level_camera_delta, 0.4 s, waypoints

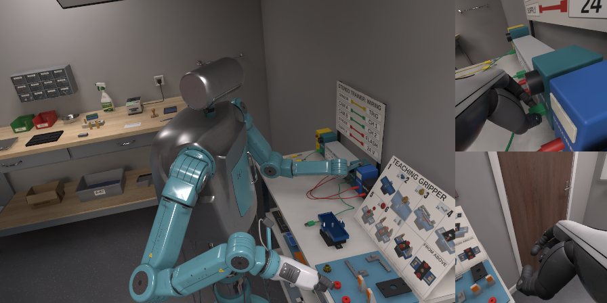R 141 670 583, 54 70 47, 66 -1 -75, 12, tips 17 28 106, 18 66 108, 6 43 74. L 452 886 1303, 48 87 13, 20 4 -98, 2, tips 13 -36 123, 15 -62 126, 7 -46 63. Base. Camera 933, -6 45 89, 99 13 0

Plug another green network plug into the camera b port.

R502501500500500500501t500499500i500500500m500500499 L503500499500501499498t505473488i506533485m500500500 B500500500
